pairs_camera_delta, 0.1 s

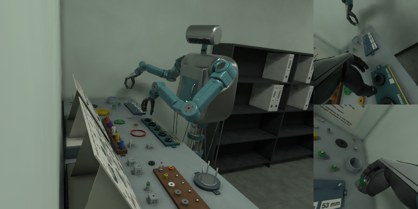R -240 -152 1840, -11 96 26, -97 -15 17, 18, tips 15 29 124, 24 62 125, 6 61 125. L -61 48 1442, -10 96 26, 63 27 -73, 58, tips 15 -10 125, 24 -83 125, 6 -83 125. Base. Camera 514, 10 -96 -26

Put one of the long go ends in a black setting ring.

R: position x=+11 y=+3 z=-44 rotation rx=+0.5 ry=-7.1 rz=-2.4 grip=-15 thumb thumb_x=+2 thumb_y=+17 thumb_z=-5 index index_x=-2 index_y=-8 index_z=-3 middle middle_x=+0 middle_y=-8 middle_z=-3 | L: position x=-5 y=-19 z=-33 rotation rx=+0.3 ry=-3.4 rz=-0.9 grip=+1 thumb thumb_x=+0 thumb_y=+0 thumb_z=+0 index index_x=+0 index_y=-1 index_z=+0 middle middle_x=+0 middle_y=+0 middle_z=+0 | base forward=+0 left=+0 turn_left=+0.0
